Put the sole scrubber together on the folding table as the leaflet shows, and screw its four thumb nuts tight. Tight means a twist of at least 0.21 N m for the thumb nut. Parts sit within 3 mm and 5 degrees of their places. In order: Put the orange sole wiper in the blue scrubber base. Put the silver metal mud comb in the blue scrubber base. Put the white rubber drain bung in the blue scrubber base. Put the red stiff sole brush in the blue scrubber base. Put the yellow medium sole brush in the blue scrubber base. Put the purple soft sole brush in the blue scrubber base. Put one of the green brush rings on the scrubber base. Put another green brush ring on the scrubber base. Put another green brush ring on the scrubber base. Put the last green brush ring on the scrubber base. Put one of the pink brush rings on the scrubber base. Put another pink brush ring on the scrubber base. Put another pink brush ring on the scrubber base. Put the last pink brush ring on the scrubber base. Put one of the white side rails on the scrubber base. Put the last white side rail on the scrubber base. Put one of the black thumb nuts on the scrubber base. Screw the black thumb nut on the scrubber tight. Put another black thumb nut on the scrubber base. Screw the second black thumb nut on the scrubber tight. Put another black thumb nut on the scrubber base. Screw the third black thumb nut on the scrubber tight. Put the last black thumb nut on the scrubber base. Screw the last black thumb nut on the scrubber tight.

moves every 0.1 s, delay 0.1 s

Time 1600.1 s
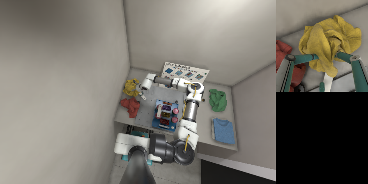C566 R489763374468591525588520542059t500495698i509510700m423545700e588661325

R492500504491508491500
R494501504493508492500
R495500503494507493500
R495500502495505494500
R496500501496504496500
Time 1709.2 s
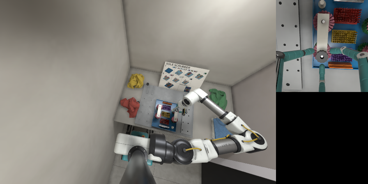C566 R588749314499600500425499566046t500471699i525515699m475515699e644657249

R498498499500445500500
R499498498500433500500e501497496
R499499498500428500500
R499499498500426500500
R498499498500426500500
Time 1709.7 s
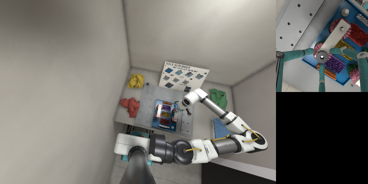C566 R589748313499600500400499494046t500471699i525515699m475515700e644655249

R498498499500426500500
R499498499500426500500
R499498500500426500500e500497498
R499498499500426500500
R499498499500426500500
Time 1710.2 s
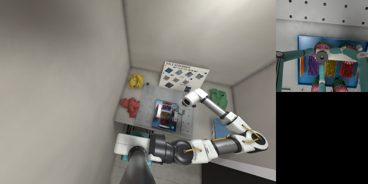C566 R590749314500600499454499411046t500471699i525515699m475515700e644655249

R499499499500426500500
R499499499501426500500
R500499499501426500500
R500498499501426500500e501497496
R500498499500426500500
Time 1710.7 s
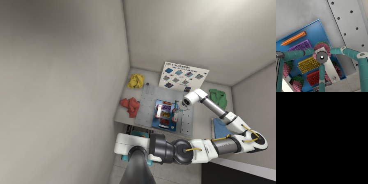C566 R590749315500600499544499410046t500471699i525515699m475515700e644656248

R499498500500425500500
R499498500500425500500
R499499500500426500500
R499499500500426500500
R499499500500426500500e500497498
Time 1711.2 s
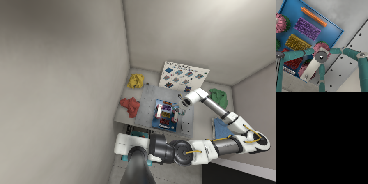C566 R589747316501600500600499492046t500471699i525515699m475515700e644654248

R499498500500426500500
R498498499500426500500
R498499499500426500500
R498499500500426500500
R498498500500426500500
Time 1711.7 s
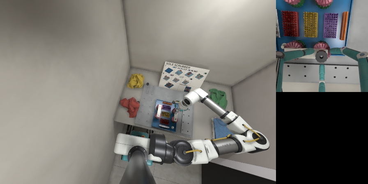C566 R588748315500600501549500587046t500471699i525515699m475515700e644654249

R498498500500426500500
R498498499500438500500e500497498
R498499499500460500500
hold
hold
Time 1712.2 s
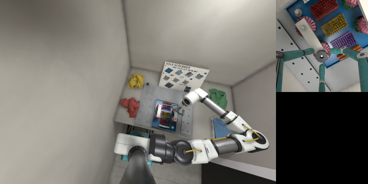C566 R588749315499600500468499595046t500471699i525515699m475515700e644655249

hold
hold
Rt500502500i498499500m503498500
Rt500508500i493496500m507496500
Rt500511500i490494500m510494500
Rt500511500i490494500m511494500
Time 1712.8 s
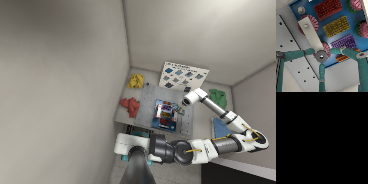C566 R587749315499600500466500594036t500476699i521513699m479512700e644655249

Rt500500499i499499499m502499499
Rt500506497i492495496m508496496
Rt500514494i482490492m517490492
Rt500520493i477487490m522487490
hold
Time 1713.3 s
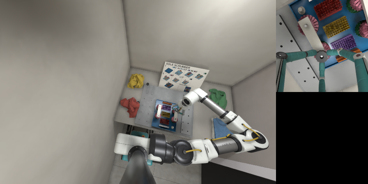C566 R587749315499600500466500594025t500480698i517509698m485509698e644655250

Rt500518494
R499497500500503500500
R499498500500521500500
R499498500500541500500
R499498500500558499500
R499498499500565499500t500517495m519486492
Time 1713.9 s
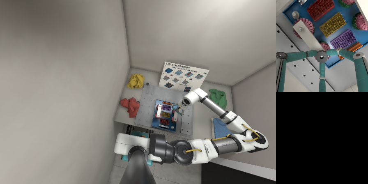C566 R587749315499600500491500600025t500480698i517508698m486510698e644655249

R499498499501568499500
R499498499501569500500i477490492
R499498499501569500500e501498495
R499498499500569500500
R499498499500569500500
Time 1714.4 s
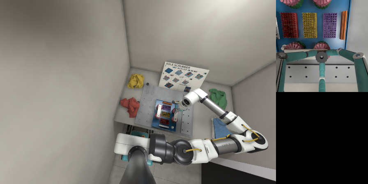C566 R588749316500600501581499558025t500480698i516508698m485509698e644655249

R499498499500566500500
R499498499500548500500i478491492m521486491
R499498499500527500500
hold
hold
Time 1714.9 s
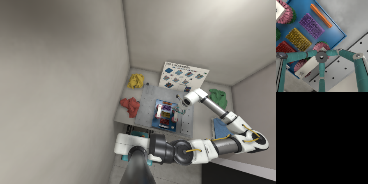C566 R589749316501600500600499501025t500480698i516509698m484509698e644655249

hold
hold
R498498499500521500500
R498498499500543500500
R498498499500560500500
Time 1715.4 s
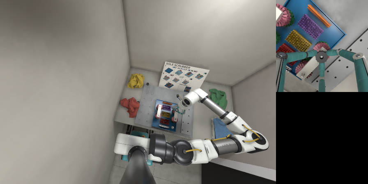C566 R589749316501600500599500483025t500480698i516509698m484509698e644655248

R498498498500566500500i478490491m521485491e500498497
R498498498500568499500
R498498499500569499500
R498498499500569500500
R498498499500569500500
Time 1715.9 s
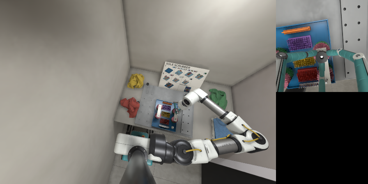C566 R590749315501600499545499410025t500480698i516509698m484509698e644655249

R498498499500569500500
R498498499500566500500
R498498500500548500500
hold
hold
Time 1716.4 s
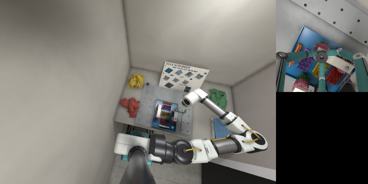C566 R590749314500600499469499405025t500480698i516509698m484509698e644656248

R498498500500503499500
hold
hold
hold
R498499499501521500500
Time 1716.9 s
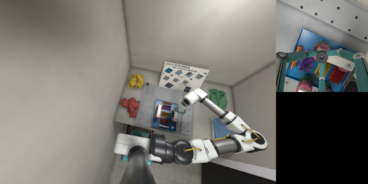C566 R590749314500600499466499406025t500480698i516509698m484509698e644656249

R498499500501543500500e501497496
R498499500500560500500
R498499500500567500500
R498499500500569500500t500516495m520484490
R499499500500569500500
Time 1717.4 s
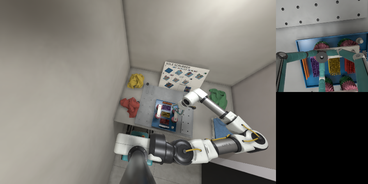C566 R589749314500600499412499452025t500480698i516509698m484509698e644656249

R499499501500569500500
R499499501500569500500
R499499501500570500500e500498497
R499499500500566500500
R499499500500548500500
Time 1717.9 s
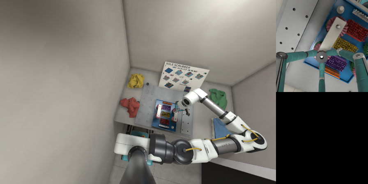C566 R588749314499600500407499536025t500480698i516509698m484509698e644657249

R499499500500527499500
hold
hold
R499499500501501500500
hold
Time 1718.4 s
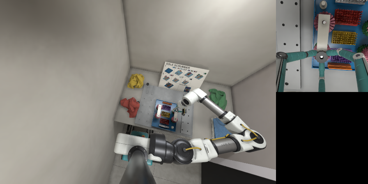C566 R588750314500600500423500564025t500480698i516509698m484509698e644657250

hold
R499499500500500500500
Rt500508498i488495496m510492496
Rt500501500i500500501m500500501
Rt500499500i501501500m499500500
Rt500499500i501501500m499501500
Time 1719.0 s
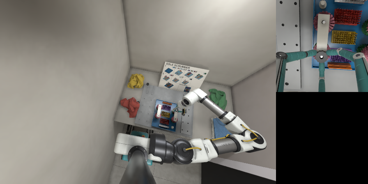C566 R588750314499600500423499564029t500477698i518509699m483509699e644657249

Rt500499499i501501499m498501499
Rt500498500i501501500m498501500
R499499499t500493500i506505500m493504500
Rt500493501i506505501m493504501
Rt500496501m494504501
hold
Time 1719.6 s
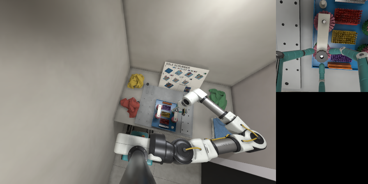C566 R588750314499600500423499564044t500470699i524514699m476513699e644657249

R499499499500488500500
R499499499500466500500i501500500
R498499499500445500500
R498498498500433500500
R498498498500428500500
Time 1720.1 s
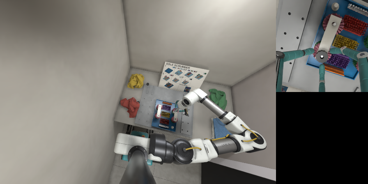C566 R588750314499600500402499521046t500471699i526515699m475515699e644657249

R499498499500427500500
R499499499500426500500e500497498
R499499500500426499500
R499499500501426500500
R499499499501426500500
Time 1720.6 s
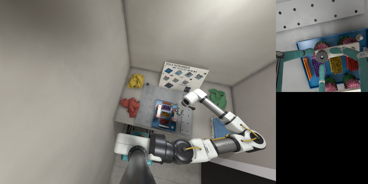C566 R590751314500600499431499428046t500471699i526515699m475515699e644658249

R499499499500426500500
R499498499500426500500
R499498500500426500500
R499499499500426500500e501496497
R499499499500426500500
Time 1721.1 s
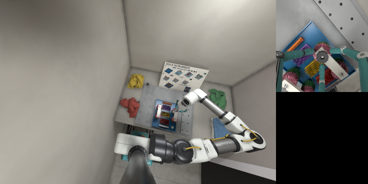C566 R590751316500600499517499401046t500471699i526515699m475515699e644658249

R499499499500426500500
R499498500500426500500
R499499499500426500500
R499498500500426500500
R499499499500426500500
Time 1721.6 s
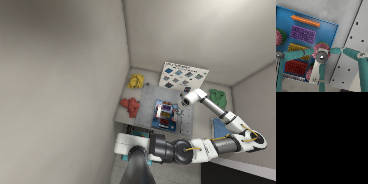C566 R589750317501600500593499464046t500471699i526515699m475515699e644657249

R499499500500426500500e501497497
R499499500500426500500
R499498500500426500500
R499499500500426500500
R498499499500426500500
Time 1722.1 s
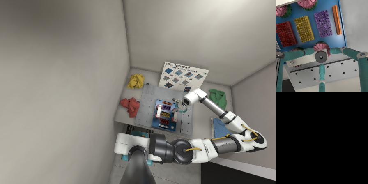C566 R588750317501600501579499561046t500471699i526515699m475515699e644656249

R498499499500426500500
R498498499500426500500e501497498
R498498499500426500500
R498498500500439500500
R498499499500461500500
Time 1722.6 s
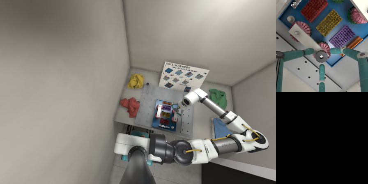C566 R587749315500600501488499599046t500471699i526515699m475515699e644654249

R498499499500481500500
hold
R499499499
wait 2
Rt500502500i498499500m502499500
Rt500508500i493496500m507496500
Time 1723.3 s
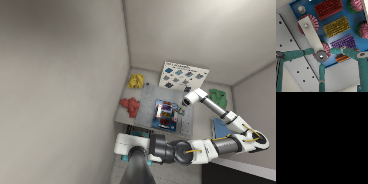C566 R587748315499600501464499593046t500471699i526515699m475515699e644654249

Rt500511500i490494500m510494500
Rt500511500i490494500m510494500
Rt500501500i499500500m501499500
Rt500506497i493496496m508495496
Rt500514494i483490492m518490492
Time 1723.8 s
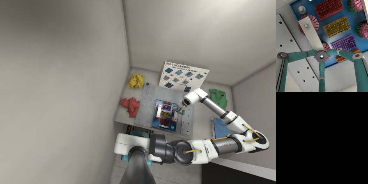C566 R587748315499600501464499593028t500479699i517510699m483510699e644654249

Rt500519493i477487490m524486490
Rm522487491
hold
R498498499500504500500
R498498499500521500500i479487491m522489491
R498498500500542500500
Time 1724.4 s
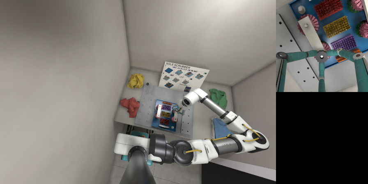C566 R587749315499600501470499595025t500481698i516509698m484509698e644654249

R498498500500558500500
R498498500500566500500
R498498500500568500500
R498498500500566500500
R498498500500548500500
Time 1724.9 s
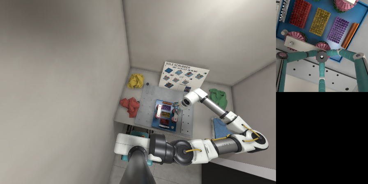C566 R587749315500600501544500590025t500481698i516509698m484509698e644655249

R498498500500528500500
hold
hold
hold
hold
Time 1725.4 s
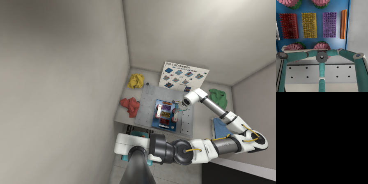C566 R588749316500600500571500570025t500481698i516509698m484509698e643656249

R498498500501521500500e501496497
R498498500501542500500
R498498500501560500500
R498497500500567500500
R498498500500569500500
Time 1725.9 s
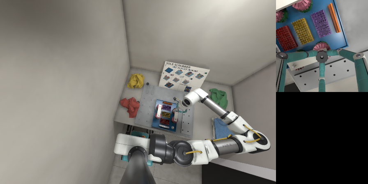C566 R588747316500600501594499533025t500481698i516509698m484509698e644653249

R499498501500566500500
R499498501500548500500
hold
hold
hold
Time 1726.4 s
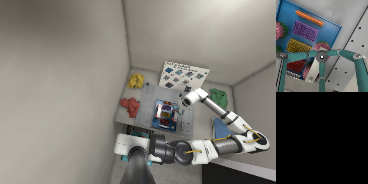C566 R589747315500600499594499465025t500481698i516509698m484509698e644654249

R499498501501501499500
hold
hold
hold
R499498500500521500500
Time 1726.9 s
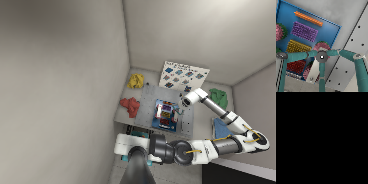C566 R589747316501600500593499464025t500481698i516509698m484509698e644654249

R499498500500542500500
R499498500500560500500
R499498500501567500500
R499498500501569500500
R499498500501565499500t500516495i478486491m522487490
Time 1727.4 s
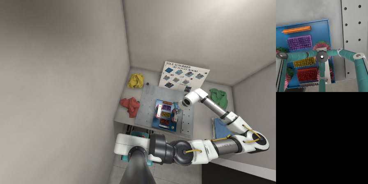C566 R589747315500600499554499416025t500481698i516509698m484509698e644655248

R499498500500547500500
R499498500500527500500
hold
hold
hold
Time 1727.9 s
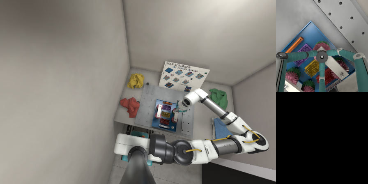C566 R590747314500600499505499400025t500481698i517509698m485509698e644655248

hold
R500498500500521499500e500496498
R499498500500542499500
R499498500500559500500
R499499500500566500500
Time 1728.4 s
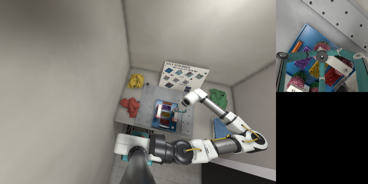C566 R590749314500600499470499405024t500481698i517509698m485509698e644656249

R500499500500568500500t500513497i481489493m518490493
R499499500500565500500t500515495i479487491m520488491
R499499500500548499500t500510498i485491495m514492495
hold
hold
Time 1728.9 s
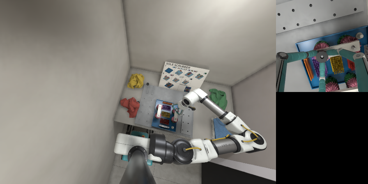C566 R589749314500600499412499452025t500481698i517509698m485510698e644657249

R499499499500503500500t500510497i484491494m514491494
hold
hold
R499499499500521500500
R499499499501543500500
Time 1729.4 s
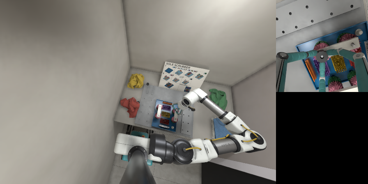C566 R589749314500600499409499458025t500481698i517509698m485510698e644657249

R499499499501560500500
R499499499500566500500
R499499499500568500500
R499499499500565500500
R498499499500548500500
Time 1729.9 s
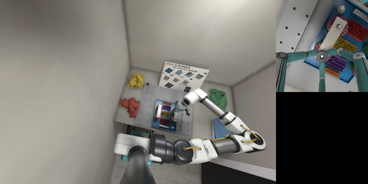C566 R588749314499600500406499535025t500480699i517509698m485509698e644658248

Ri484492495m513491495
R498499499500511500500
Rt500513496i482491493m516490494
Rt500515495i480489492m519489492
Rt500517494i477488491m522488491
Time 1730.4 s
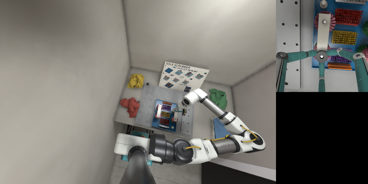C566 R588749314499600500423500563025t500481698i516509698m484509698e644659248

Rt500509497i488494496m511494496
Rt500499500i500500501m500500501
Ri501500500m499500500
Rt500498500i502501500m499501500
Rt500498500i502501499m499501499
Rt500498500i502501500m498501500
Rt500493500i506504500m493505500
Rt500494501i506504501m493504501
Rm495504501
hold
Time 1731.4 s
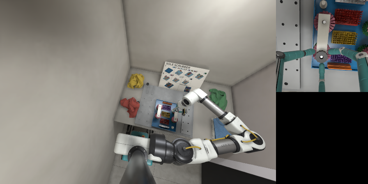C566 R588749314499600500423499563044t500471699i524514699m476514699e644659248

R499498499500488500500m499501500
R499498499500466500500e501496497
R499498499500445500500i501501500
R498499499500433500500
R498499499500428500500
